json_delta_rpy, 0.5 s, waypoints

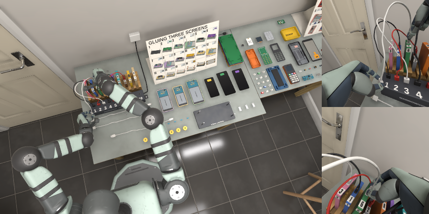R 690 26 196, 4 38 -93, 100 -6 2, 2, tips 13 28 104, 16 47 106, 5 38 53, -8 36 47. L 536 101 126, 44 -43 -79, -70 -71 0, 5, tips 13 -27 104, 14 -51 105, 5 -38 52, -8 -36 47. Base. Camera 181 -162 1253, 25 -9 -96, -28 -96 2

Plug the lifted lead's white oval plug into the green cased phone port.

{"right": {"position": {"x": 0.0, "y": 0.6, "z": -5.1}, "rotation": {"roll": -0.1, "pitch": 0.1, "yaw": 0.0}, "grip": 0.00, "thumb": {"thumb_x": 1.8, "thumb_y": 14.4, "thumb_z": -4.7}, "index": {"index_x": 0.3, "index_y": -14.7, "index_z": -6.2}, "ring": {"ring_x": 0.0, "ring_y": 0.1, "ring_z": 0.0}}, "left": {"position": {"x": 0.5, "y": 0.2, "z": -0.4}, "grip": 0.00, "thumb": {"thumb_x": 1.7, "thumb_y": -10.1, "thumb_z": -3.1}, "index": {"index_x": 0.8, "index_y": 10.1, "index_z": -3.2}, "ring": {"ring_x": 0.0, "ring_y": 0.4, "ring_z": 0.3}}}
